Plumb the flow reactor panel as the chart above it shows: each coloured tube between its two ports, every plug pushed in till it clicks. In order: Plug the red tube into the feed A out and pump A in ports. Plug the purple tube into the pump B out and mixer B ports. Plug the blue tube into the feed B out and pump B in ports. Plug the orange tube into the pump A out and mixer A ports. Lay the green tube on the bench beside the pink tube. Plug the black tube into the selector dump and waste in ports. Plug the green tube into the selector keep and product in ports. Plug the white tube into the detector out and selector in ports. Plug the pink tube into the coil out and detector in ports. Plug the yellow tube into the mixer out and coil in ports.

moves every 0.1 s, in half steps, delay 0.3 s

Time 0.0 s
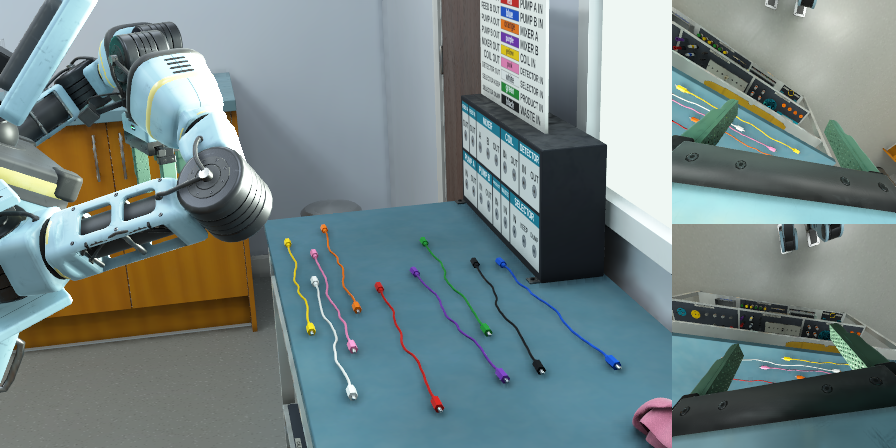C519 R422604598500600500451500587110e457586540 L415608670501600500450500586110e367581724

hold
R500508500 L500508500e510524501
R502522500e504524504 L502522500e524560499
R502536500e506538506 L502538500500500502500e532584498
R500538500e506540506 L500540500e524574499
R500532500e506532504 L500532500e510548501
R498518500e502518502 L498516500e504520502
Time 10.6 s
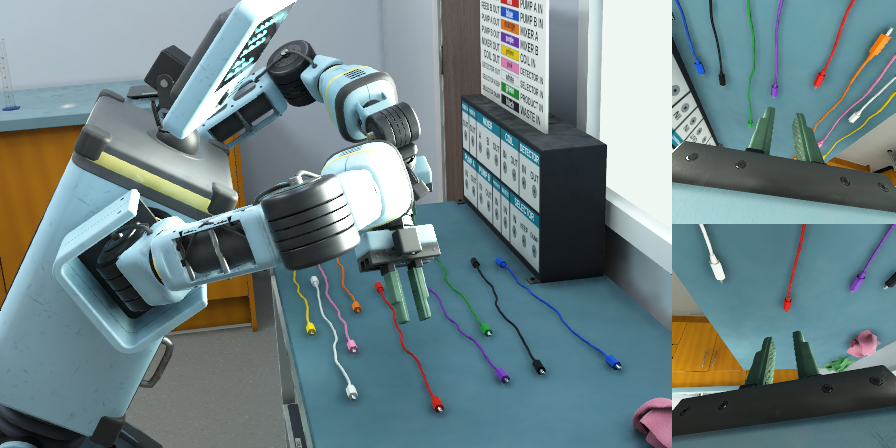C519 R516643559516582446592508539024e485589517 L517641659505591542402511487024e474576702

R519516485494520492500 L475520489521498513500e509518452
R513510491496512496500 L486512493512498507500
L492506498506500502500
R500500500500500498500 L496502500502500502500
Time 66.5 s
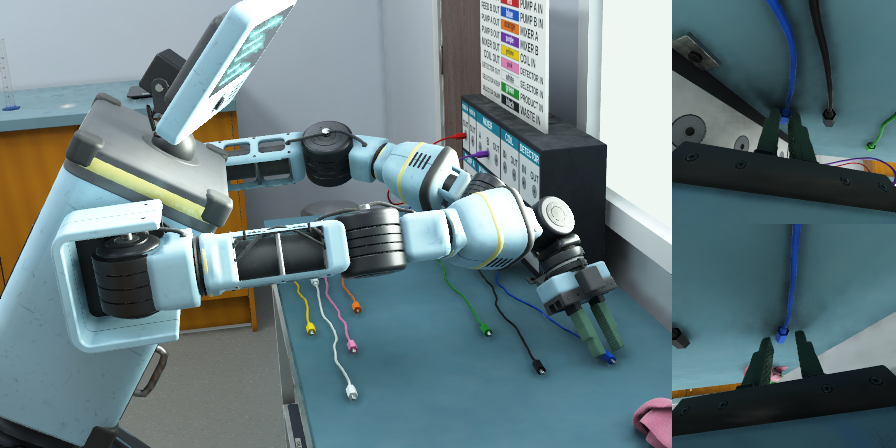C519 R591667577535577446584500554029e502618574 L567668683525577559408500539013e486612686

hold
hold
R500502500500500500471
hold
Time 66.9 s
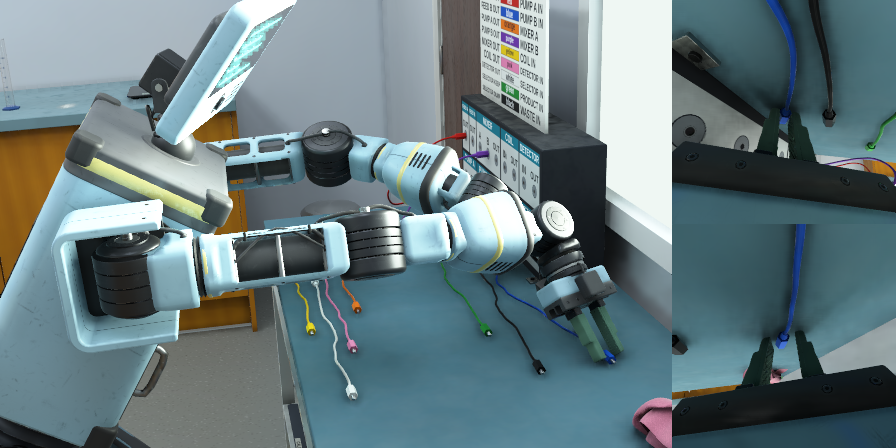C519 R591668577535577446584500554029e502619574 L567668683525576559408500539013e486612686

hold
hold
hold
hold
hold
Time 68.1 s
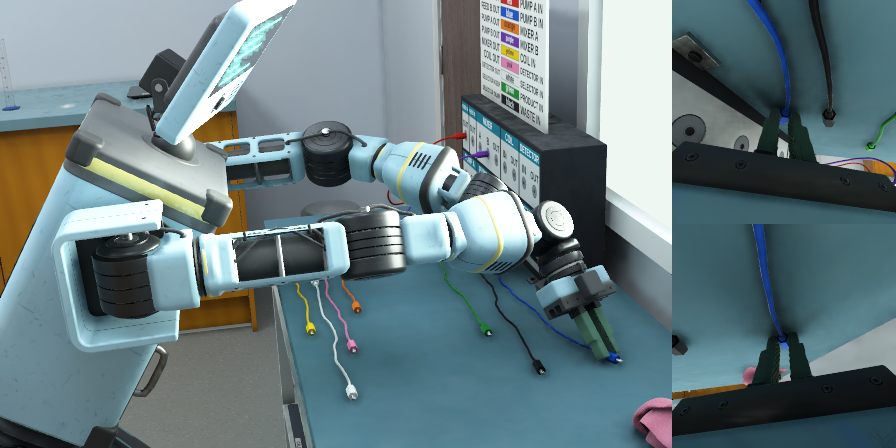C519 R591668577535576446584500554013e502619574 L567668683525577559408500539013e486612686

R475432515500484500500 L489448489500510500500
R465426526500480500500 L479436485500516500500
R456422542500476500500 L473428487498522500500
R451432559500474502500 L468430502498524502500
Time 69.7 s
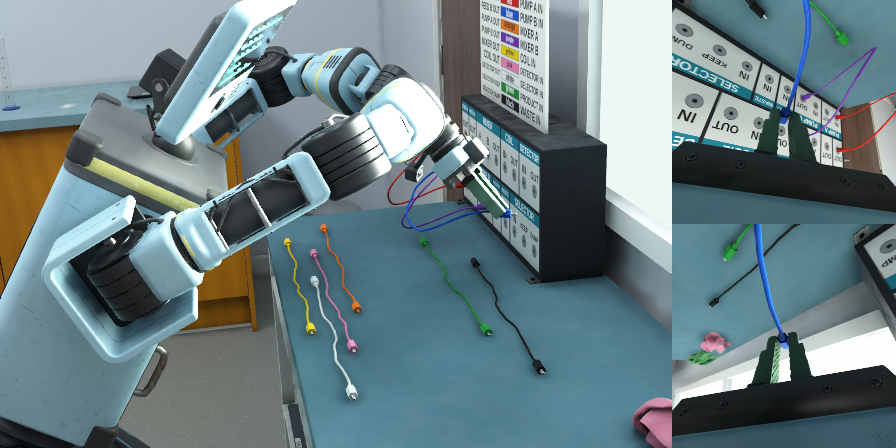C519 R556623624560577478534501594013e495582565 L543623701553577536443501582013e458582733

hold
hold
R500500500
hold
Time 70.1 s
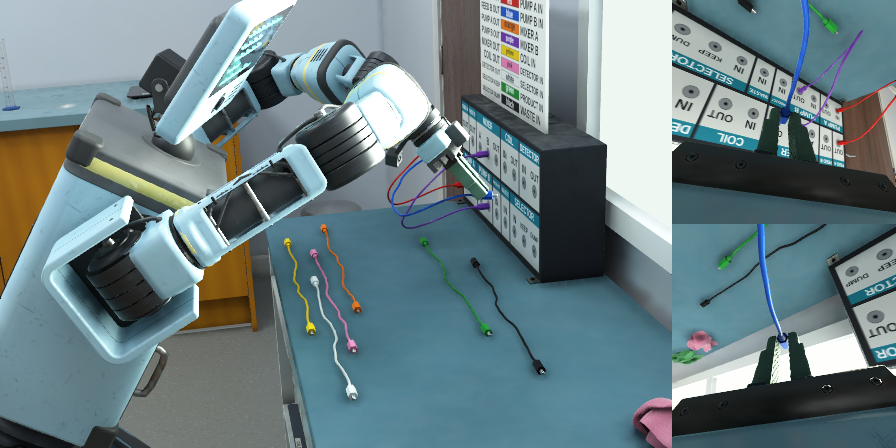C519 R551619631562577483526500597013e494580568 L540619705555577533448501585013e454585739

hold
B500501500
B500504500
B500507500
B500511500
B500514500
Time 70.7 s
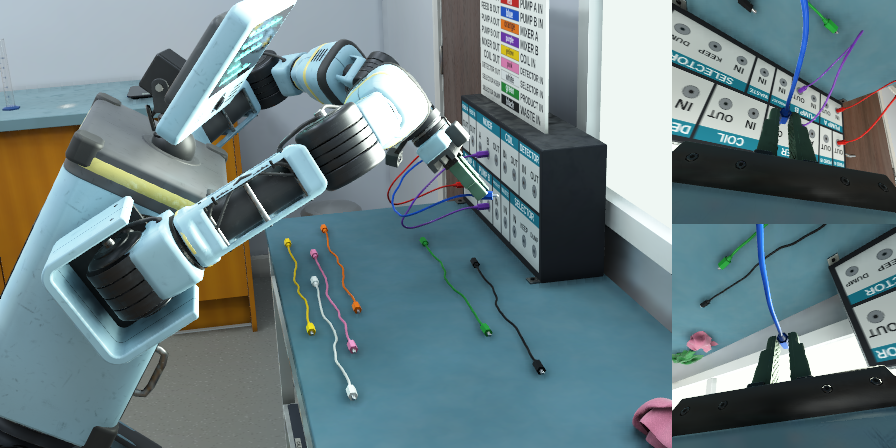C519 R551619631562577483526500597013e494580568 L540619705555577533448501585013e454585739

B500516500
B500519500
B500522500
B500524500
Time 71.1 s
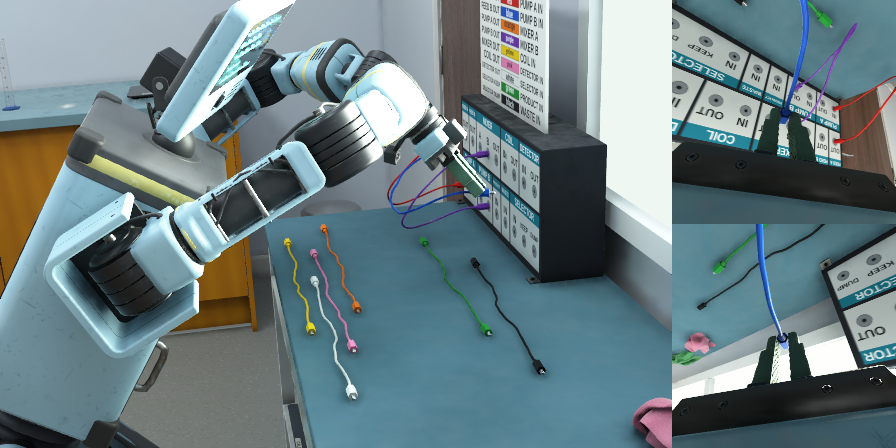C519 R550619636562577483526500597013e493580572 L540619711555577533448501585013e453585743

B500527500
B499529500
B499531500
B500533500
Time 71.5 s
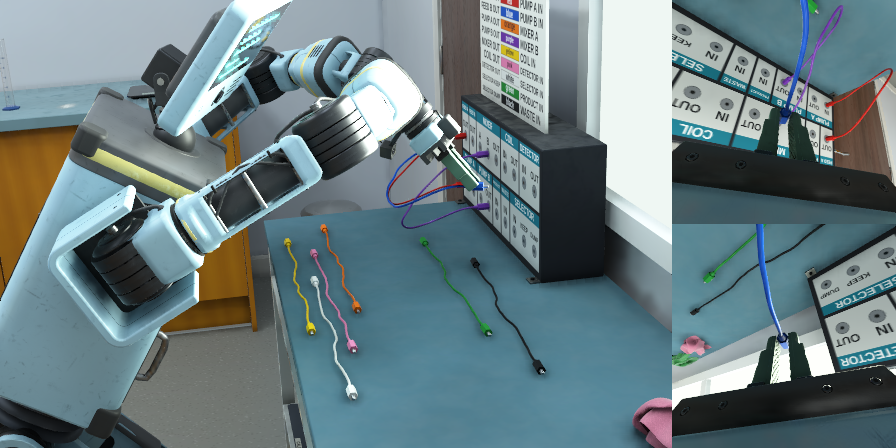C519 R549619646562577483526500597013e492580582 L538619721555577533448501585013e452585753

B500534500
B500535500
B500537500
B500538500
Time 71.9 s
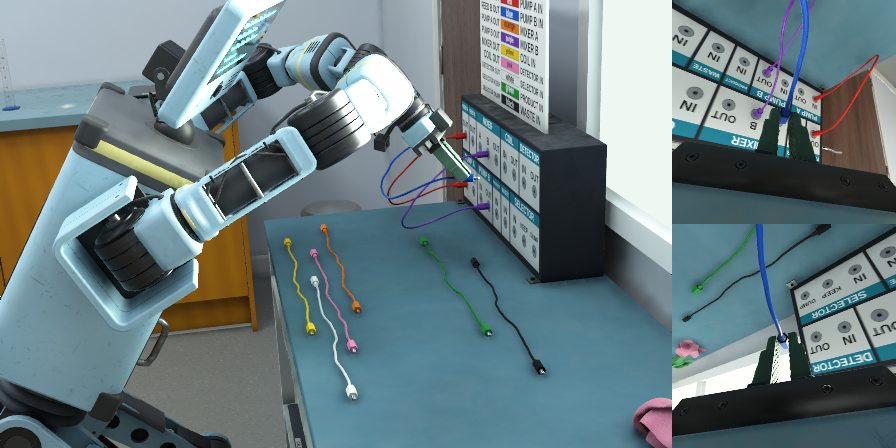C519 R547619660562577483526500597013e490580595 L536619734555577533448501585013e450585766

B500538500
B500538500
B499539500
B499539500
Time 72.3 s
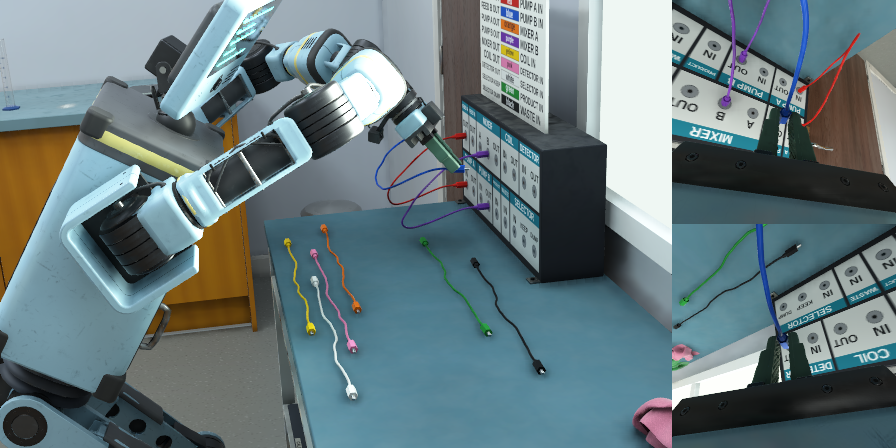C519 R544619677562577483526500597013e487580611 L534619751555577533448501585013e448585782

B500538500
B500537500
B500536500
B500535500
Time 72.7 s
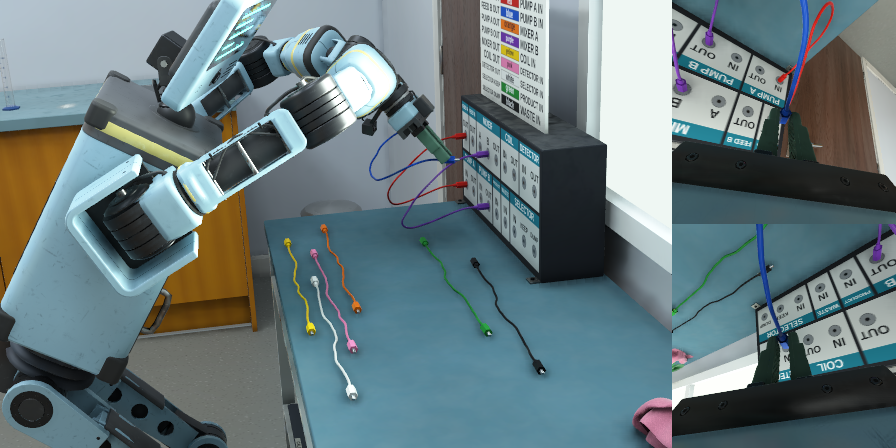C519 R542619694562577483526500597013e485580629 L531619768555577533448501585013e445585799

B500533501
B500531501
B500530500
B499528499
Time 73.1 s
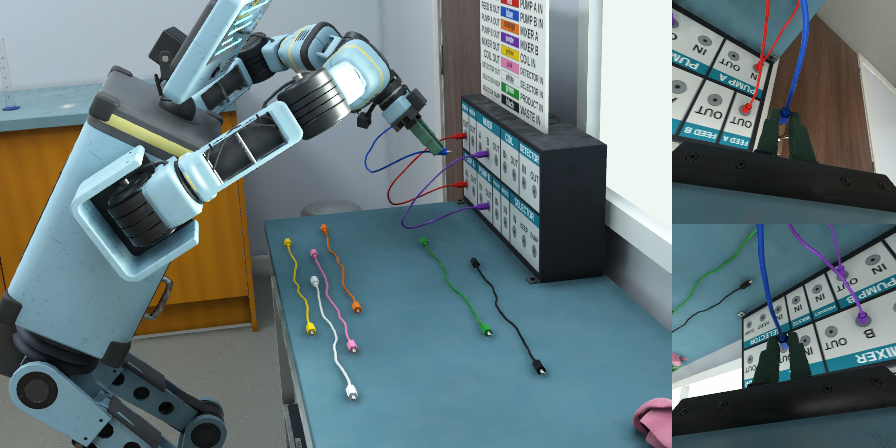C519 R540619710562577483526500597013e483580645 L529619784555577533448501585013e443585815

B499526500
B500523500
B500520500
B500517500
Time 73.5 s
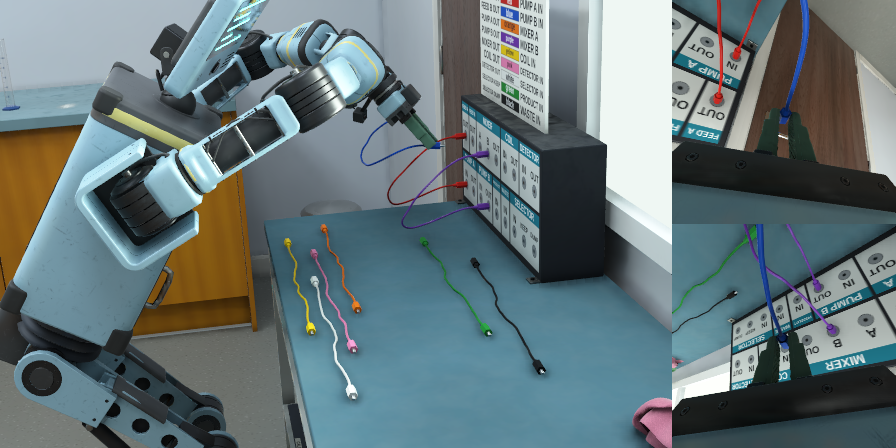C519 R538619723562577483526500597013e481580658 L527619797555577533448501585013e441585829

B500515500
B500512500
B500508500
B500505500
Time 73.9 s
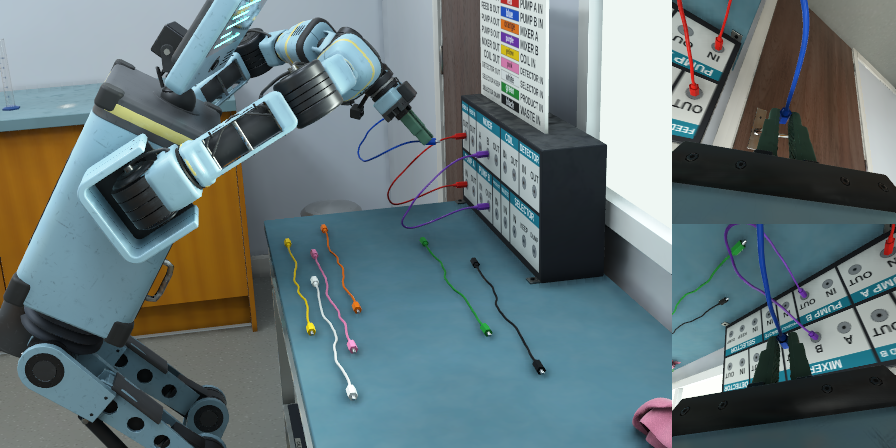C519 R537619731562577483526500597013e479580667 L526619805555577533448501585013e439585838

hold
hold
hold
R501506512500494500500 L502500496500504500500
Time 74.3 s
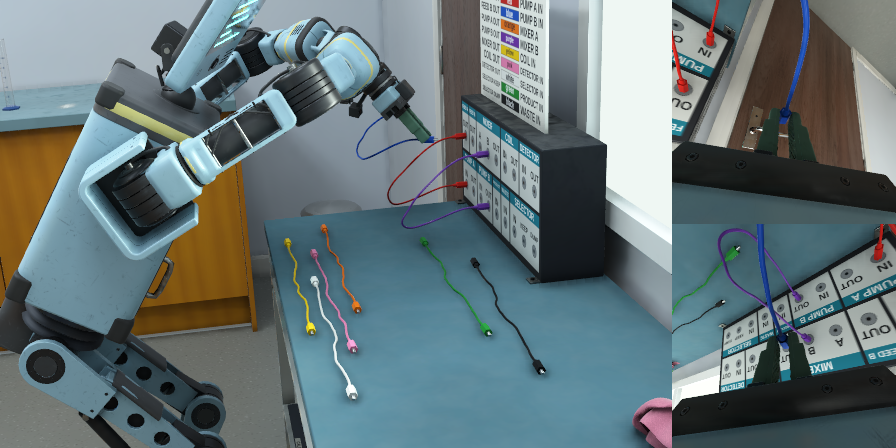C519 R536619734562577483526500597013e479580671 L525619808555577533448501585013e439585842

R503516526500486500500 L504502492500508500500
R506530542500476500500 L509504484500512500500
R507540554500468500500 L511504477500518500500
R506554544500464498500 L513504473500524500500
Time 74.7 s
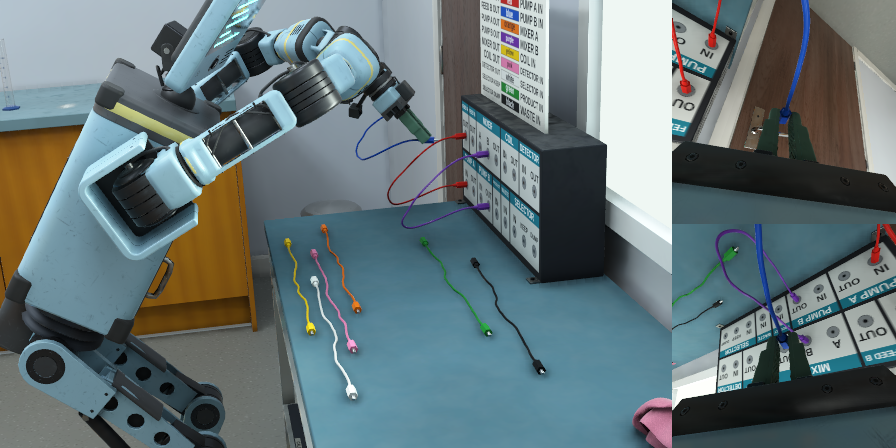C519 R536620736562577485523500597013e479580671 L526619808556577532450501586013e439585842

R507566528502464498500 L514504471500526500500
R517574515502472500500 L516504469500526500500
R532578510500480500500 L516506467500526500500
R548578509 L513506473500524500500
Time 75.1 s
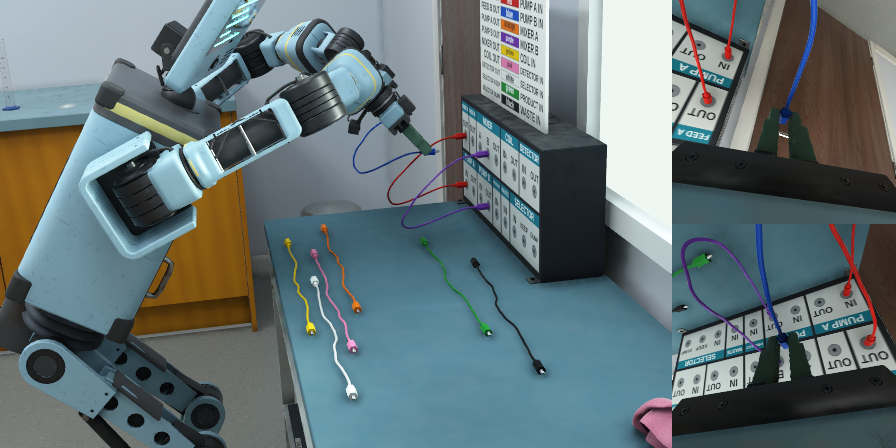C519 R538630746564577500499501600013e481586673 L528620803560576524463500593013e440586842

R554572509500496500500 L511504479500520500500
R542554508 L507502486498514500500
R526534503 L505500490498508500500
R512514501
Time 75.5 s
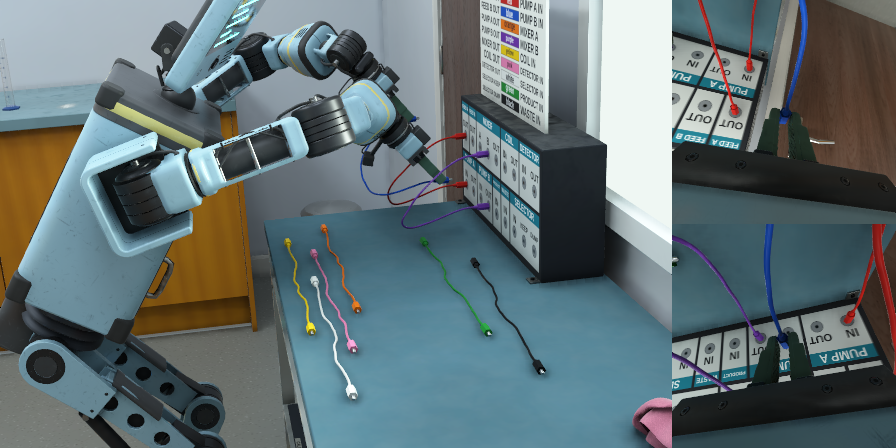C519 R546647748564577508487500599013e485596672 L531621796563576512481500598013e441588842

hold
hold
hold
R514512501500502500500
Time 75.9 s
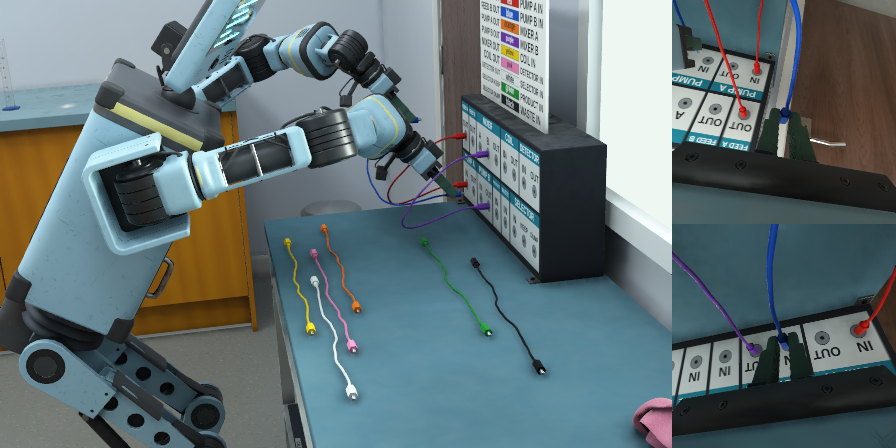C519 R552654749564577509486500599013e486602675 L532621794564577508486500599013e441589842

R530522504
R534520506500502500500
R532510504
R526504503
R520502503
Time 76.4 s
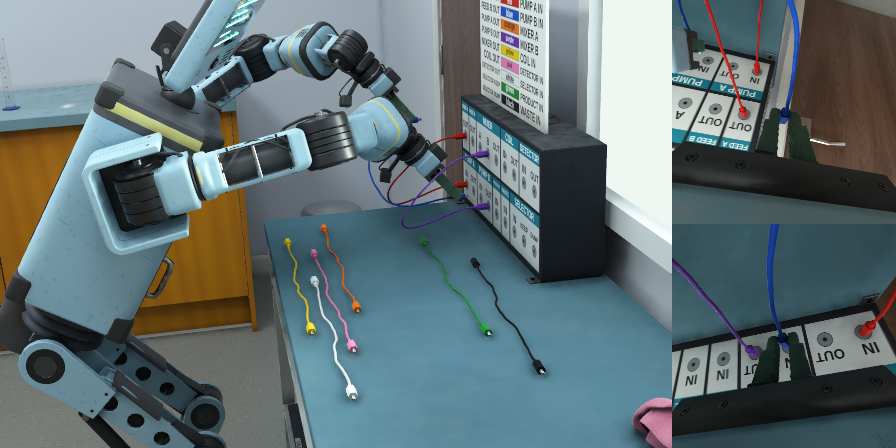C519 R555656749564577508487500599013e486605677 L532621794564577509486500599013e441589842

R516500501
R516502501
R520502501
R522502501
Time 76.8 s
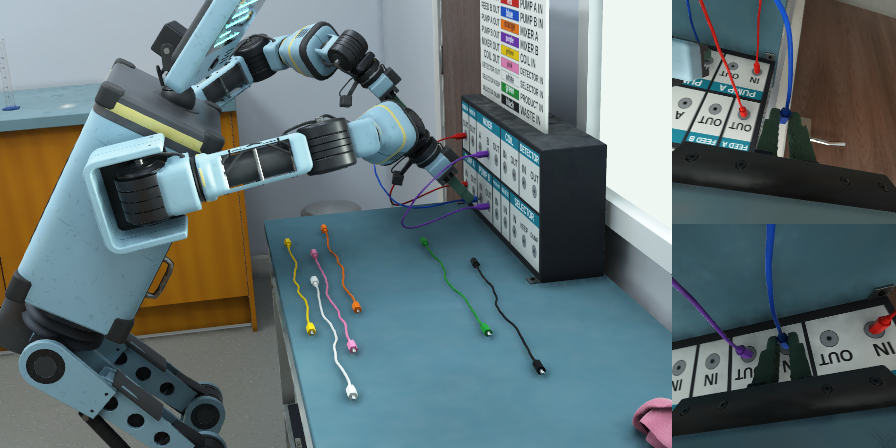C519 R561657750564577508487500599013e486608681 L532621795564577509486500599013e441589842

R520502501
hold
hold
hold
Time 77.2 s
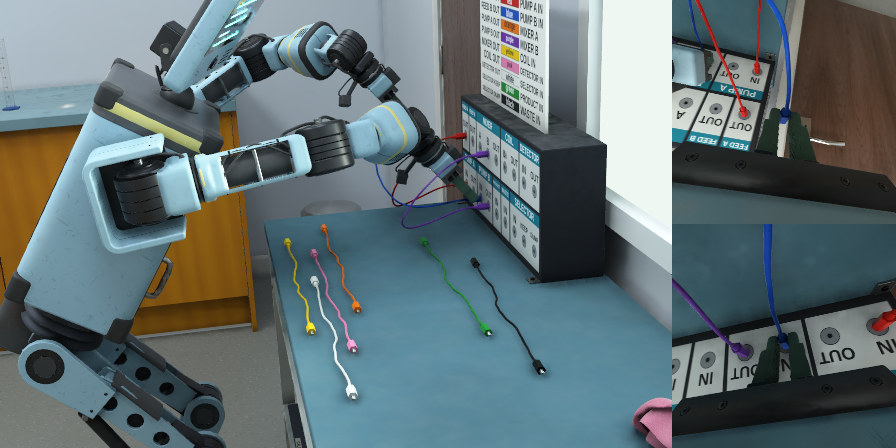C519 R563657750563577508487500599013e485609684 L532621794564576509486500599013e441589842

R506502498
R498502498
R496500498 L502502500
hold
hold
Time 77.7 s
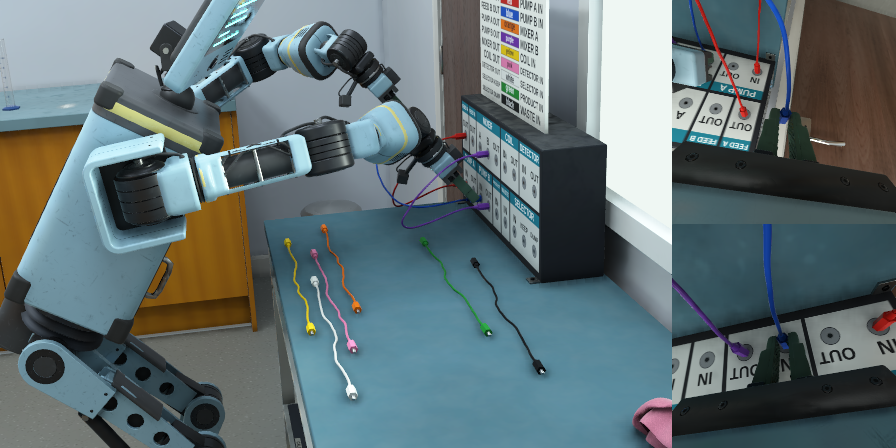C519 R563657750563577508487500599013e485609683 L532621794564576509486500599013e441589842

R496500498500502502514
R496500498500502502511
hold
hold
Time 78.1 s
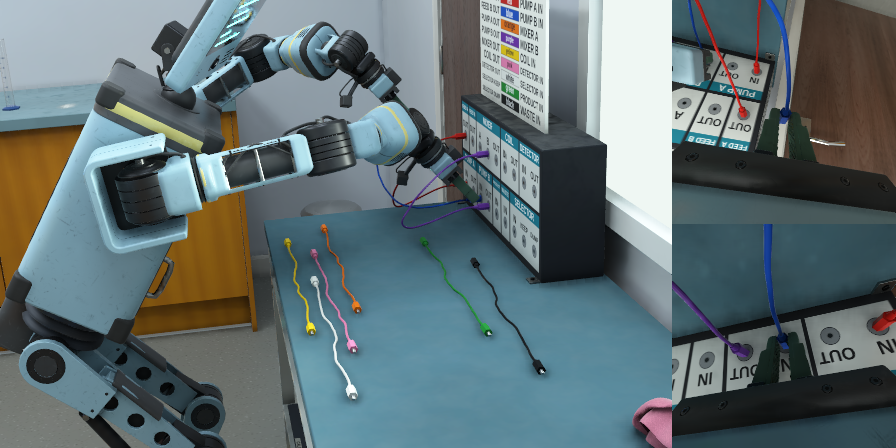C519 R563657750564576508487500599013e485608682 L532621795564577509486500599013e441589842

hold
hold
R492492500
R482478499
R468456494
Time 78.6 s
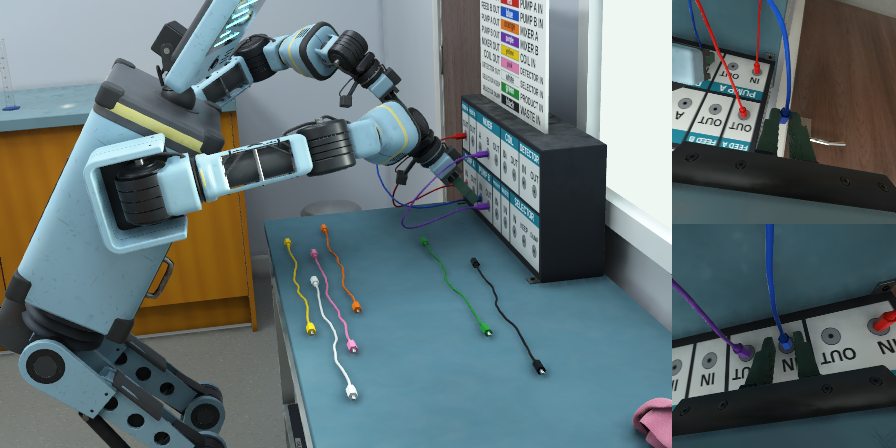C519 R562657750564577508488500599024e485608682 L532621794564577509486500599013e441589842

R452436493500502498500
R444422491500504500500 L502500494
R446416491500506500500 L507500488
R463408488500506500500 L513500479502500500500
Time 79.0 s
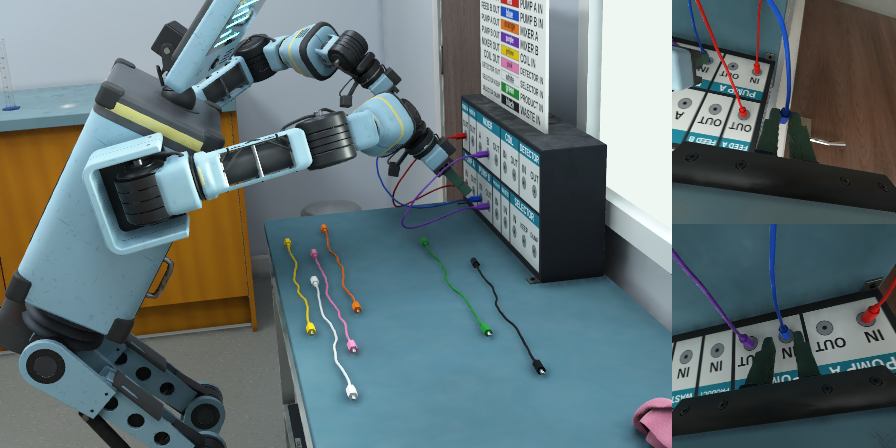C519 R557650749564577508488500599024e485604679 L532621794564577508486500599013e441589842

R479406483498506502500 L518500467
R488424461498508502500 L524500455
R489448437500508500500 L529500449e530486456
R489468413500506500500 L531500446
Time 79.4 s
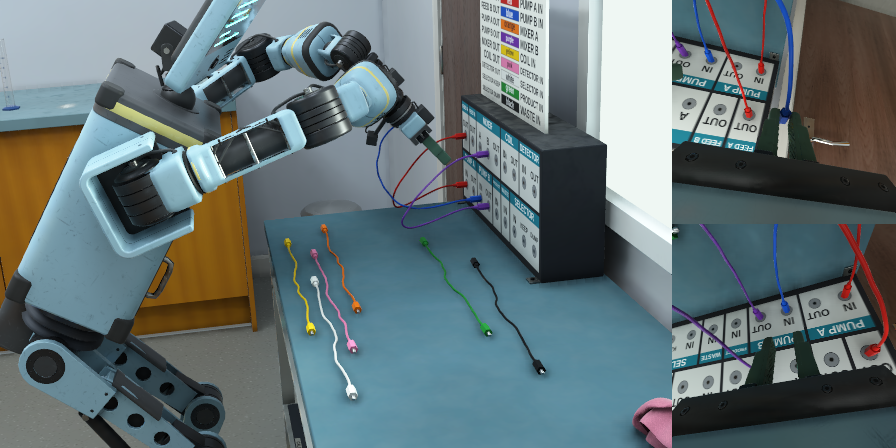C519 R547631747565576505492500600024e484592673 L534621791564577509486500599013e444588839

R485480399500506500500e491476405 L531500446
R483488397500506500500 L531500446
R485488405500506500500 L529500447
R490492429 L529500449
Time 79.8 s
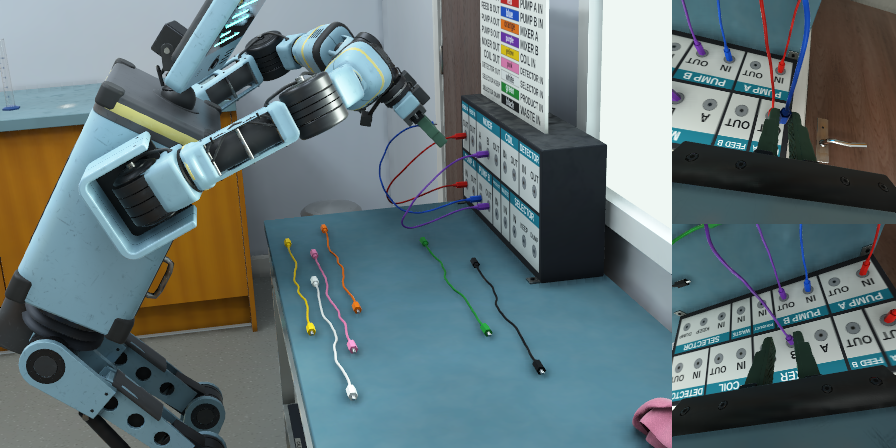C519 R544621731565576502497500600024e482584662 L541621780563577509486500599013e450586830

R492496458 L526502453
R497498482 L520510467
L511516483
L504516492
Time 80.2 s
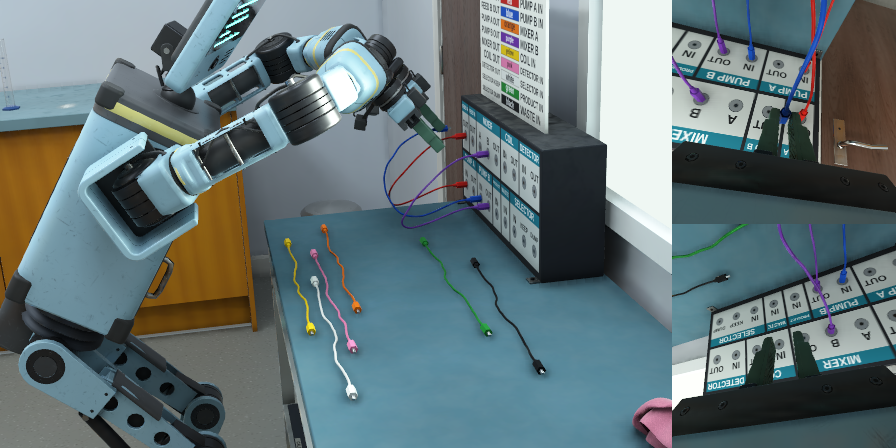C519 R540619713565576500500500600024e479582643 L547621768563577509486500599013e457586818

L502512496
R500500500500502500500 L500508498
hold
hold
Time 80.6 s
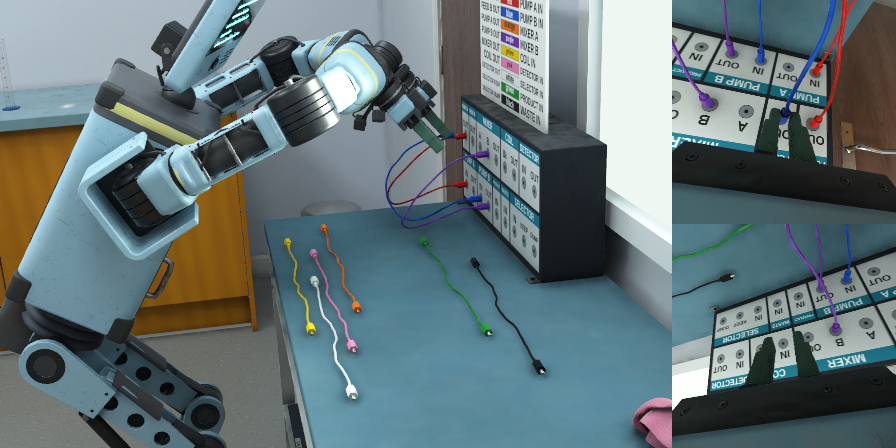C519 R540619712565576500500500600024e478582641 L550624764564577509486500599013e460587813

hold
L514510503500502500500
L530520508500504500500
L534518508
L532508506
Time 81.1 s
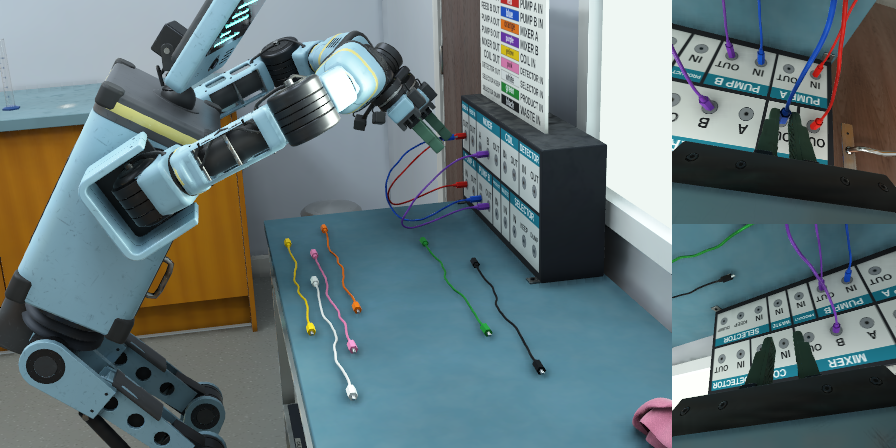C519 R540619712565576499501500600024e478582641 L550625764564577509486500599013e460588813

L526502503
L520500501
L516500503
L516500503
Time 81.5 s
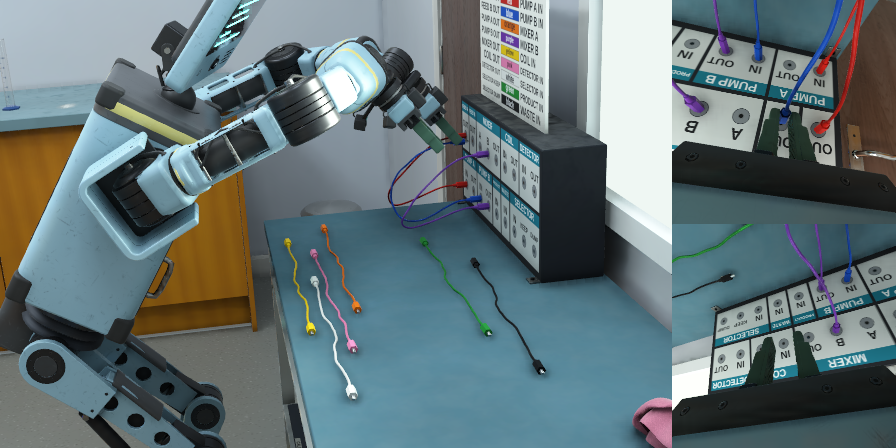C519 R540619712565576499501500600024e478582641 L556628766563577508488500599013e463591811

L522500503
L526500503
L520500503
hold
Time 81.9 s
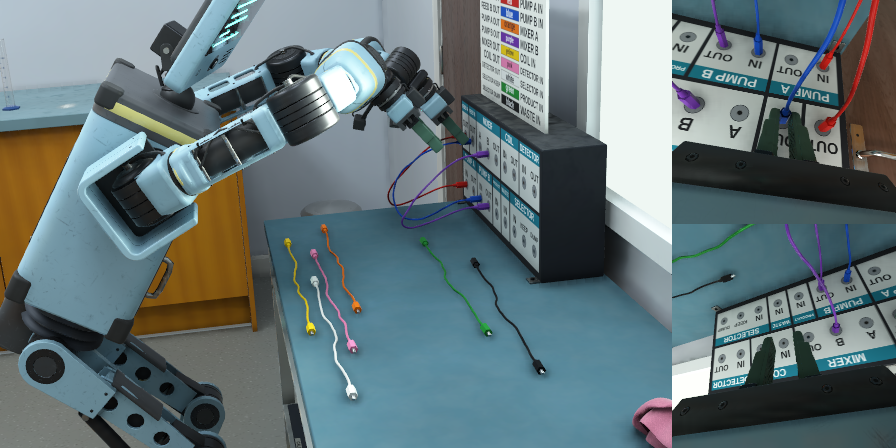C519 R540618712565576499501500600024e478582641 L559628766563577508488500599013e464592808

hold
L516498503
L508500502
L500500500
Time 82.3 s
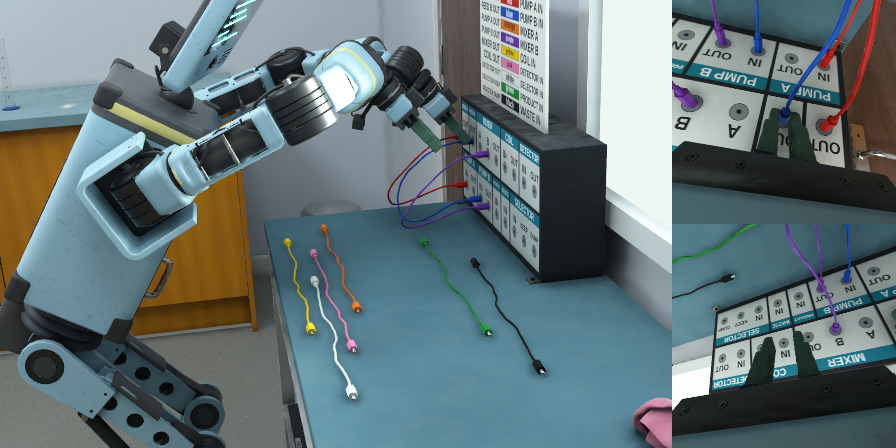C519 R540618712565576499501500600024e478582641 L560628766562578508488499599013e465593806

L498500500
hold
hold
hold
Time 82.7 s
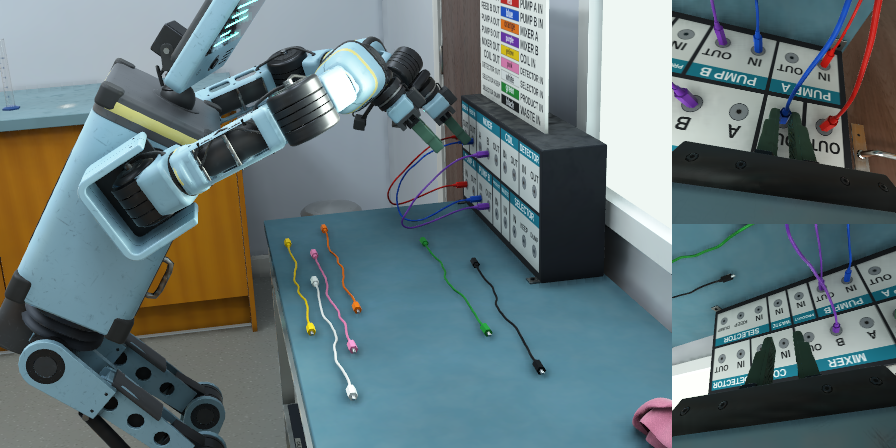C519 R540619712565576499501500600024e478582641 L560628766563577508488500599013e464593808

hold
L498498500
hold
hold
R498500500 L496498500500500500515
L496498500500500500511
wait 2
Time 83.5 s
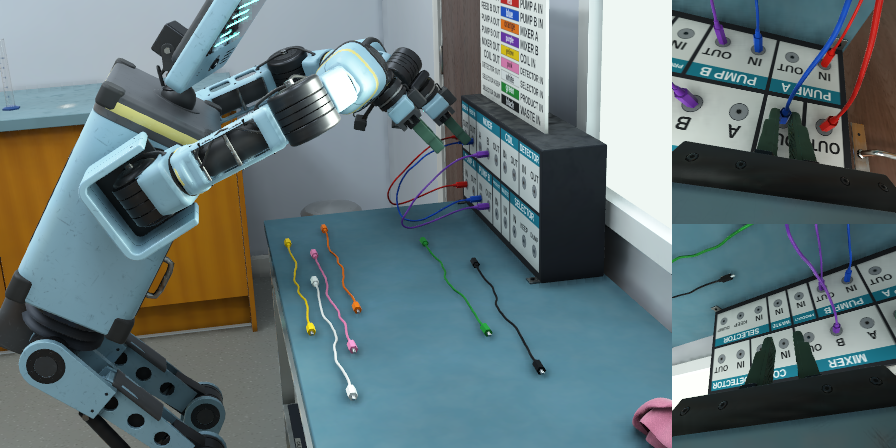C519 R540619712565576499501500600024e478582641 L560628766564577508488500599013e464593808

hold
hold
hold
R494504492500504500500 L492490500
R489508479500510500500 L482482497
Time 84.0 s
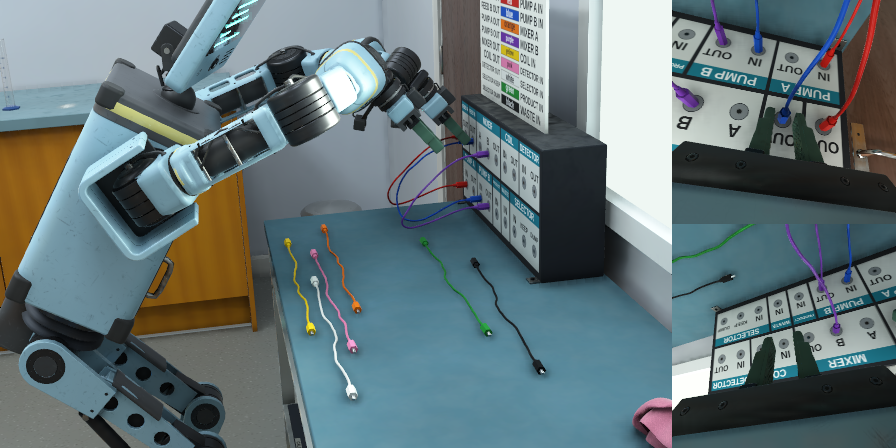C519 R540619712565576499501500600024e478582641 L560628766564577508488500599024e464592808

R482514465500520500500 L466480494500492500500
R472522452500526500500 L452486489500480500500
R467526444500530500500 L443498487502470500500
R467526442500532500500e489494477 L437508485502464500500
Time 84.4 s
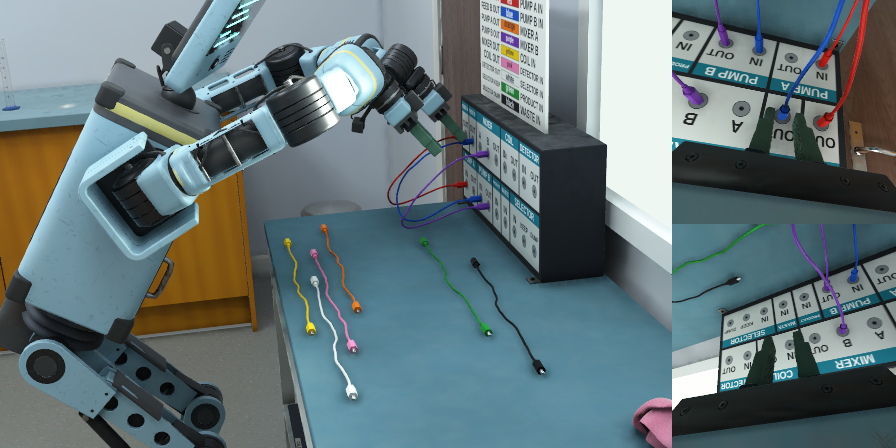C519 R538620709564576496507500600024e478582640 L557626766564577508487500599024e463591810

R467526442500532500500 L435514483500462500500
R465526444500532500500 L435514483500462500500e497478476
R465526442500532500500 L435514483500462500500
R465526442500534502500 L433514482500462500500
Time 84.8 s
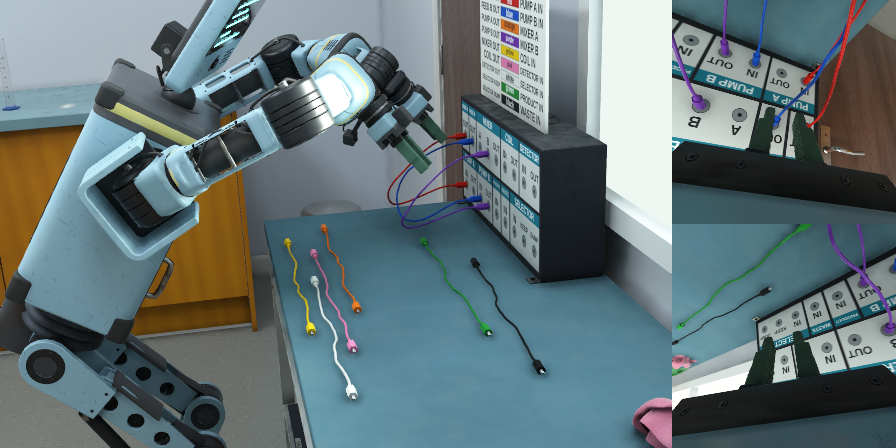C519 R531626697562576481529500596024e476581635 L544626763560576523464500593024e461586809

R465528444500534502500 L433516482500462502500
R465528444500532500500 L433514482500462502500
R465528444500532500500 L433514482502462500500
R465528444500532500500 L433516480502462500500
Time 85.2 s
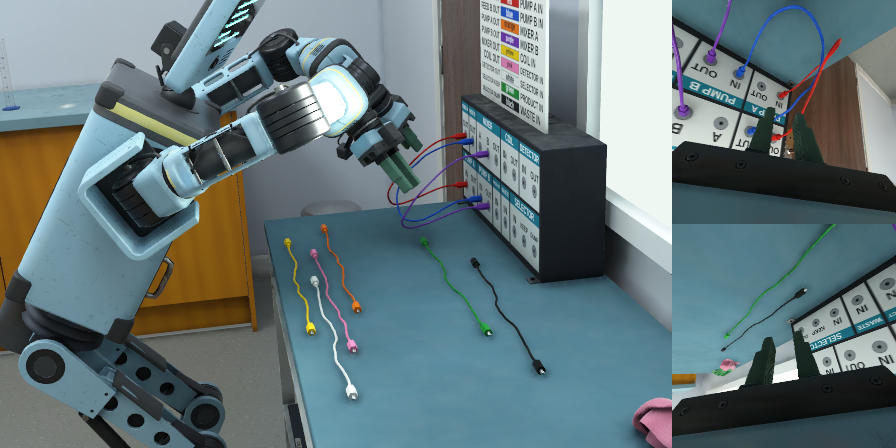C519 R523632684555577466553500585024e475582630 L529629759552576539439500579024e461582804

R465526444500532500500 L435518483500462500500e502492462
R463526444500532500500 L435522483500462502500e496482458
R463528444500532502500 L437526483500462502500e498488458
R463528444500532502500e489510473 L439530483500462500500e500494460
